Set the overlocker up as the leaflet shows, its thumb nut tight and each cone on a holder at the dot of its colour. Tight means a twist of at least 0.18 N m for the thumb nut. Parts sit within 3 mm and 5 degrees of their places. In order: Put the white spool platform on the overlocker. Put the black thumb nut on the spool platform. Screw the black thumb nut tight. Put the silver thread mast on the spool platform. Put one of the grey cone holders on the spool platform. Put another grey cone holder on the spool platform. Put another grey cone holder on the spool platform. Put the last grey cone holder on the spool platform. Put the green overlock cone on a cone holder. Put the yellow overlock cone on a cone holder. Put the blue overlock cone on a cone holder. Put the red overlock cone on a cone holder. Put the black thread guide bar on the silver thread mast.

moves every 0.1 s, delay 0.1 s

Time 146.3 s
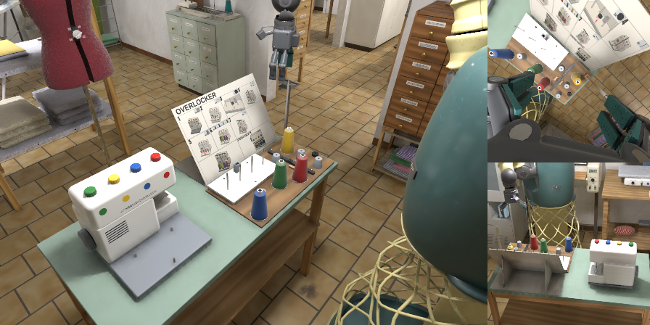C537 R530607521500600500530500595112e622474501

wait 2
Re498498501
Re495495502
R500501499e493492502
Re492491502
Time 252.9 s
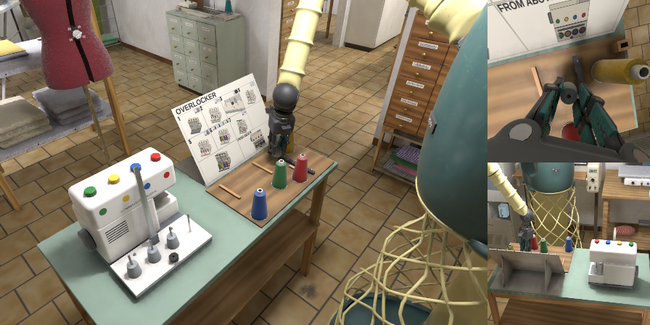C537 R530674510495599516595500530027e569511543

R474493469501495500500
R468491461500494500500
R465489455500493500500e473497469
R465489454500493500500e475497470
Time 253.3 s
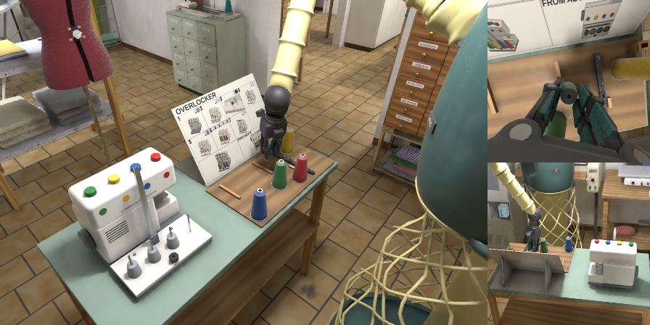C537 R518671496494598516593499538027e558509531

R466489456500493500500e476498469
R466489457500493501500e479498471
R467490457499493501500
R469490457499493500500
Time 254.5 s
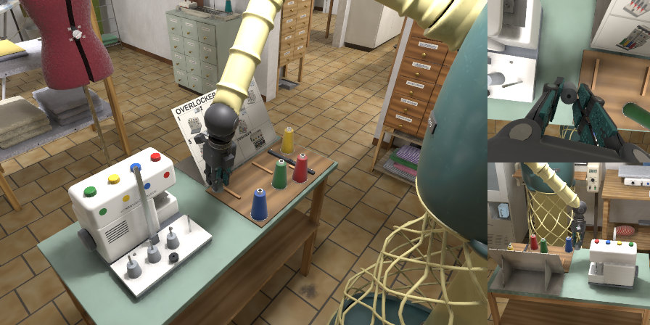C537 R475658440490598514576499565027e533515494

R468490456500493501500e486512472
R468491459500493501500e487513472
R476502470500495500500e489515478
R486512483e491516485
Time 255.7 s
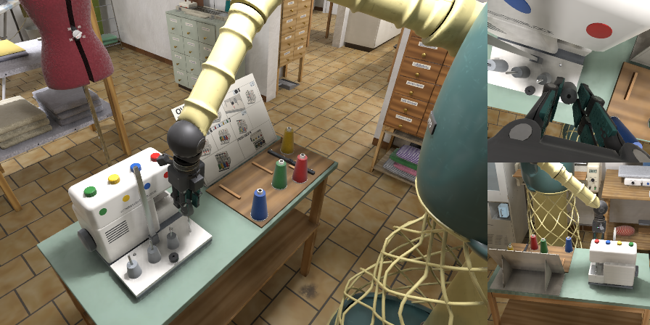C537 R459658419488598512568499574027e527523481

hold
hold
R500503499
R500505497
R500506497
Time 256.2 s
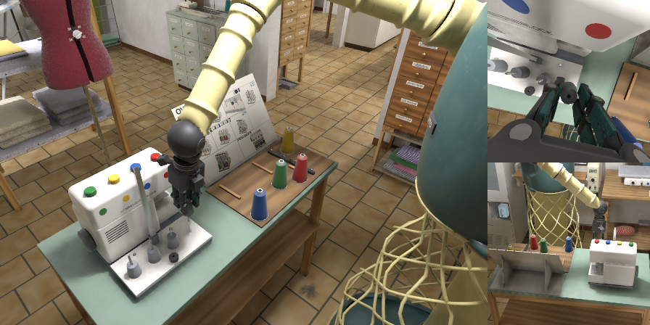C537 R459659420488598512568499573027e526524480

R499505498
R500505499
R501504499
R500503499
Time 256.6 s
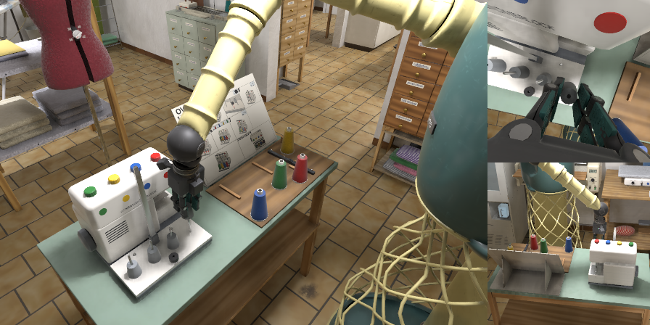C537 R458661419488598512568499573027e526525480

hold
R500500500
hold
R500502500
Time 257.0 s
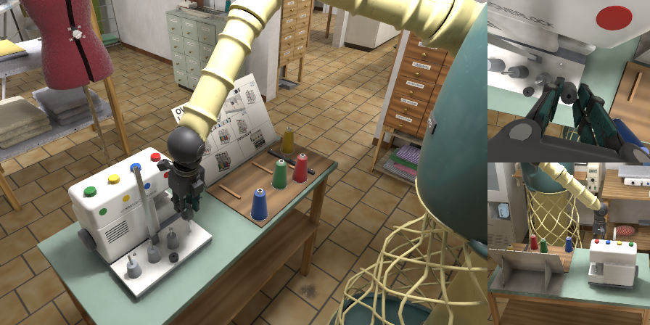C537 R458662419488598512568499573027e525525479

R501509500
R501518500e496514499
R500525500e494521498
R499528501
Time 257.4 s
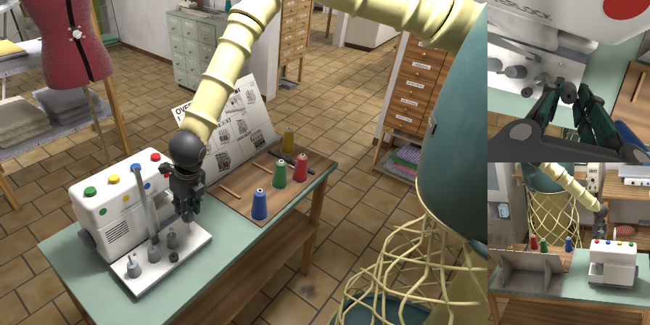C537 R459667419488598512568499573027e524531479

R499526501
R500522501
R500515501
R500510500500500500515
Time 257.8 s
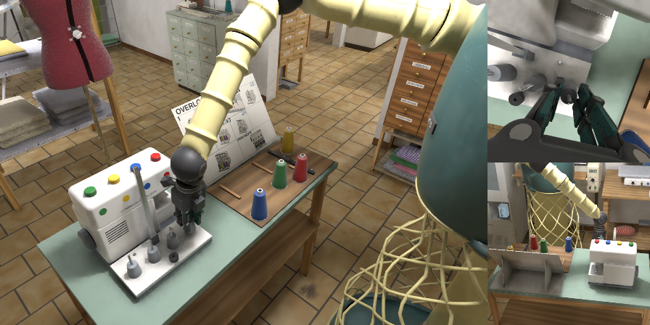C537 R459678419488599512568499573027e522537477

hold
R500502500
hold
hold
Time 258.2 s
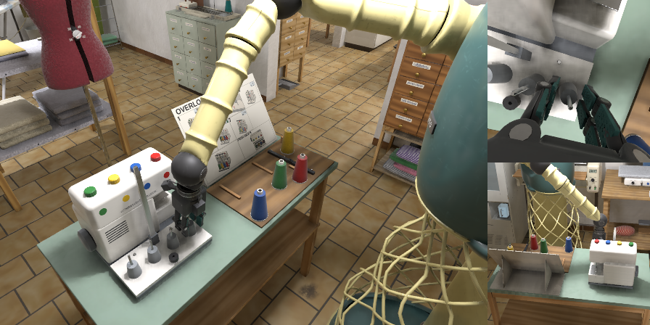C537 R458680419488599512568499573042e522538476

hold
hold
hold
R501499499
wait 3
R500488500e502494505
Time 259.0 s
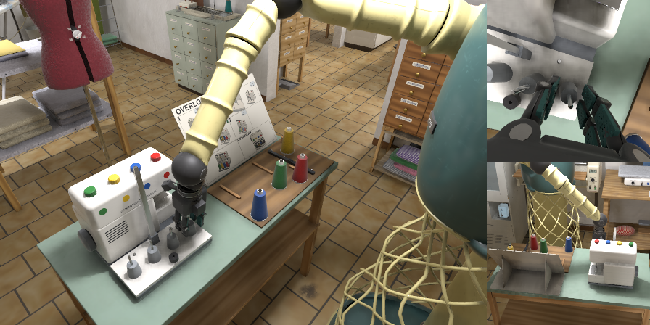C537 R459679419488599512568499573042e522538476

R501474501e505483509
R505460502e509470511
R511454503500500500510e512463513
R520456506e515460515
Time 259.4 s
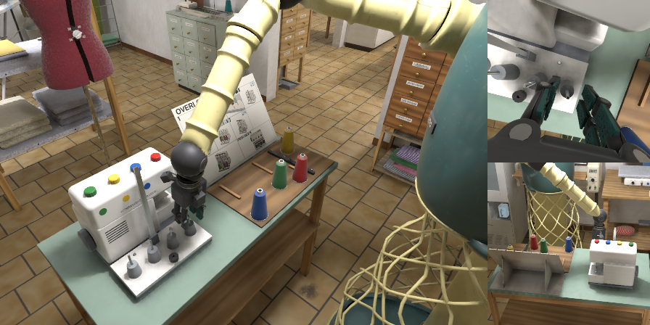C537 R460667420487598512568500573042e525526481

R530463511e517461518
R539479518e517468520
R544494524e516475521
R545502530e516480522
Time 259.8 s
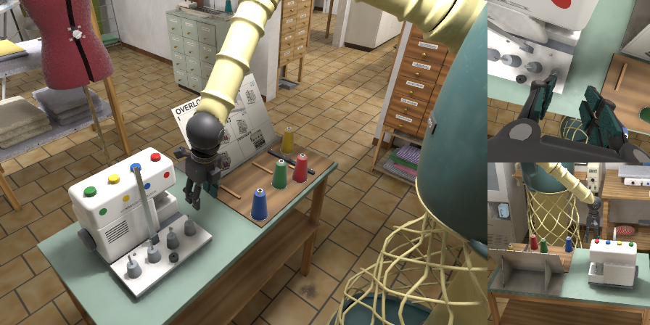C537 R474654425487598512568500574052e533512488

R544502533e517481524
R543501535e517483525
R541500535500500500500e518484526
R540500536e519486527
